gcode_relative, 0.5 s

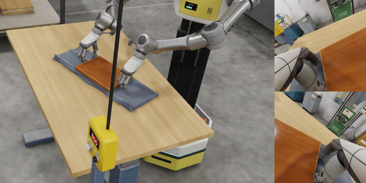R 423 -505 36, 3 7 -100, 83 -55 -2, 45, tips 14 20 135, 24 81 136, 6 81 135, -11 82 131. L 538 -253 35, -3 -7 -100, -97 25 1, 45, tips 14 -20 134, 25 -81 136, 6 -82 136, -11 -82 131. Camera 2057 149 1143, -79 -17 -59, -30 95 13

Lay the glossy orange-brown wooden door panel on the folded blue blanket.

T1 G91 G1 X-0.6 Y-0.3 Z-6.1 A0.0 B0.0 C0.0 S44.0
T1 M100 (thumb) -0.1 1.0 -1.2
T2 G91 G1 X-0.3 Y0.3 Z-6.2 A0.0 B0.0 C0.0 S41.0
